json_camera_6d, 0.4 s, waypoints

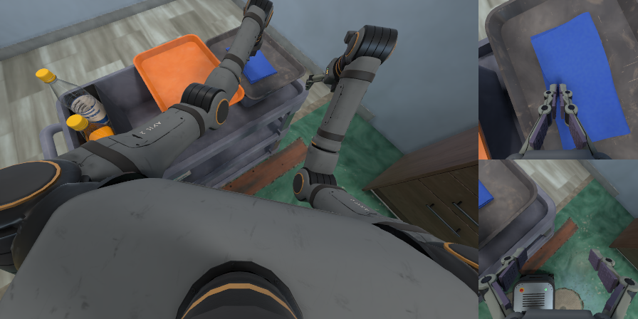R 296 -242 548, 14 -7 99, 98 18 -13, 106. L 19 -420 670, -15 -4 99, 98 -17 14, 3. Camera 1354, 0 -36 -93
{"right": {"position": [0.296, -0.242, 0.548], "rotation": [0.169, -0.981, -0.094, 0.975, 0.181, -0.128], "gripper": 0.106}, "left": {"position": [0.019, -0.420, 0.670], "rotation": [-0.157, -0.985, -0.068, 0.976, -0.166, 0.144], "gripper": 0.003}}

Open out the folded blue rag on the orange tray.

{"right": {"position": [0.296, -0.242, 0.548], "rotation": [0.169, -0.981, -0.094, 0.975, 0.180, -0.128], "gripper": 0.106}, "left": {"position": [0.024, -0.426, 0.660], "rotation": [-0.174, -0.982, -0.068, 0.979, -0.180, 0.097], "gripper": 0.003}}
